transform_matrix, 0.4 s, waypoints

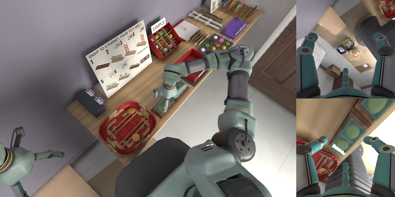R 396 -302 88, 0 0 -100, -96 -29 0, 101, tips 0 -58 147, 50 29 147, -51 29 147. L 378 303 294, 0 0 -100, 0 -100 0, 142, tips 0 82 147, 71 -41 147, -71 -41 147. Base. Camera 109 100 873, 38 -37 -85, -63 -77 5
right matrix: 0.285 -0.958 0.002 0.396 -0.958 -0.285 -0.003 -0.302 0.004 -0.001 -1.000 0.088; gripper: 0.101; thumb: 0.000 -0.058 0.147; index: 0.050 0.029 0.147; middle: -0.051 0.029 0.147
left matrix: 1.000 0.000 -0.002 0.378 0.000 -1.000 0.000 0.303 -0.002 0.000 -1.000 0.294; gripper: 0.142; thumb: 0.000 0.082 0.147; index: 0.071 -0.041 0.147; middle: -0.071 -0.041 0.147
base: 0.000 0.000 0.000

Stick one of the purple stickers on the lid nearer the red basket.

right matrix: 0.607 -0.795 0.001 0.420 -0.795 -0.607 -0.003 -0.265 0.003 0.001 -1.000 0.108; gripper: 0.100; thumb: 0.000 -0.059 0.147; middle: -0.050 0.029 0.147
left matrix: 1.000 0.000 -0.001 0.378 0.000 -1.000 0.002 0.303 -0.001 -0.002 -1.000 0.294
